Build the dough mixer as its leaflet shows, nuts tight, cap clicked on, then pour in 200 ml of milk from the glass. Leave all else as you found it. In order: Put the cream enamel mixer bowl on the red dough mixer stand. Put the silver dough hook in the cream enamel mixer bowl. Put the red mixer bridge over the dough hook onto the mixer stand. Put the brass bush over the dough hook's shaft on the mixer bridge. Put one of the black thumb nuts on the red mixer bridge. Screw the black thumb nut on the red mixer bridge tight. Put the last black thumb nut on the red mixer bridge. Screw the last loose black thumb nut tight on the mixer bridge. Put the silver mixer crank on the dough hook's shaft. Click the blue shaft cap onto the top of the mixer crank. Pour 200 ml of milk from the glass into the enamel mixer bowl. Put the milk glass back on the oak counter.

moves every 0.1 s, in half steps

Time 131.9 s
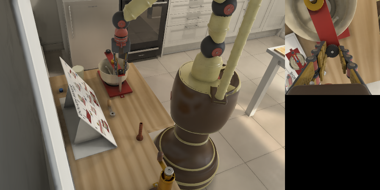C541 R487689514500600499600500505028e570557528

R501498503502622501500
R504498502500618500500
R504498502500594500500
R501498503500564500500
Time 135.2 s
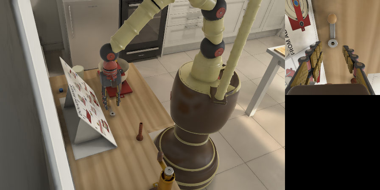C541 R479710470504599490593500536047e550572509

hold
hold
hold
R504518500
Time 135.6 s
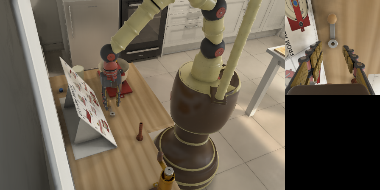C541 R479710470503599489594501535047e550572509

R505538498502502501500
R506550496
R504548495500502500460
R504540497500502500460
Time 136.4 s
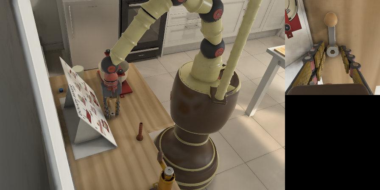C541 R480724469503599490594500534032e544579506

R504496502500500500463
hold
hold
hold
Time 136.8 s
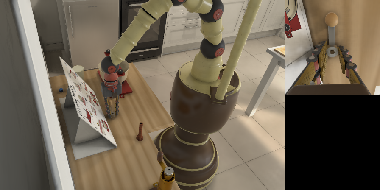C541 R480724469504599491594500534025e544579506

hold
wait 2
R501494503
hold
hold
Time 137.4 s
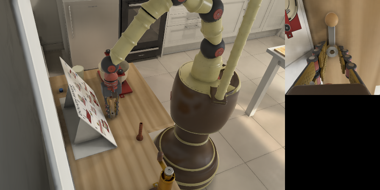C541 R480724469504599490594500534024e544579506

hold
R504476502
R503452504
R500428509
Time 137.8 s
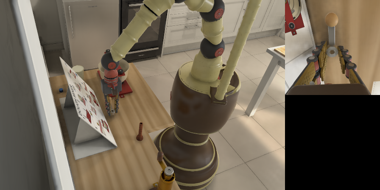C541 R480718469503599490594500534024e546577507

R500416518
R499406529500498500500
R501402543
R501406558
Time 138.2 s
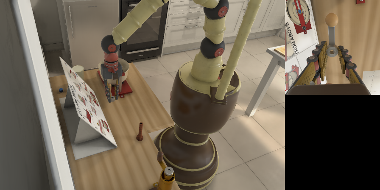C541 R480699476503599490594501535024e555568513

R500412569501498498500
R499424580501496498500
R498430586
R499440593
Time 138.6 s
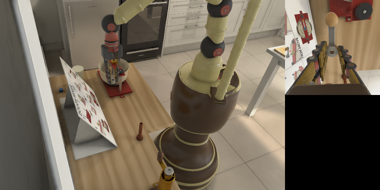C541 R479684492503599489593501537024e562561522

R499446598503496499500
R499452599
R498456601
R499458604501498498500
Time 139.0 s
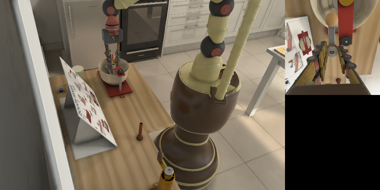C541 R478675513504599490592500538024e567557529

R500462605
R500470600502498501500
R499482593502498501500
R500500578503498499500
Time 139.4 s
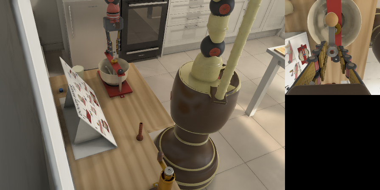C541 R477670533504599490592501540024e569556536

R499516562503498499500
R500526538
R502526519
R504514506
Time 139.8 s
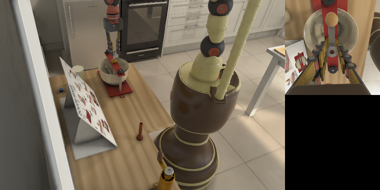C541 R476676539505599491592500540024e566558538

R504502502
hold
hold
hold
R499502502500498500500
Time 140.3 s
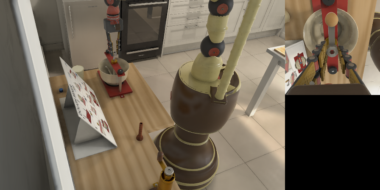C541 R476676539504599491592500540024e566558538

R497504501500496500500
R499506502
R502506501
R502508501
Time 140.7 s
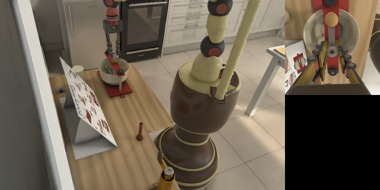C541 R476677539505599491591500542024e564558538

R502508501
R502508501
R504508502
R504506502
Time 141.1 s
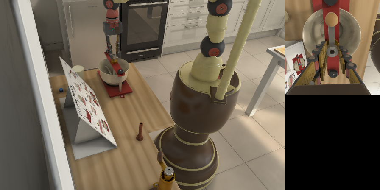C541 R476680539505599491591500542024e564559538

R504506502
R502508501
R502508501
R503508504
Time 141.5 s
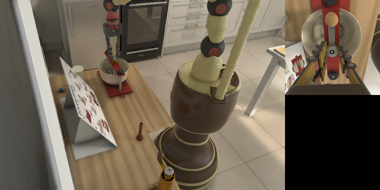C541 R476682539505599491591500542024e562560538

R504508502
R504508502
R502506501
R502506501
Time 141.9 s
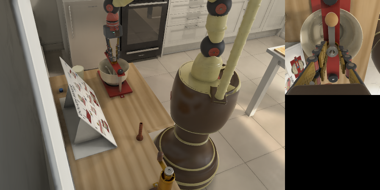C541 R476684539505599491591500542024e562560538

R502506501
hold
hold
R502496501
hold
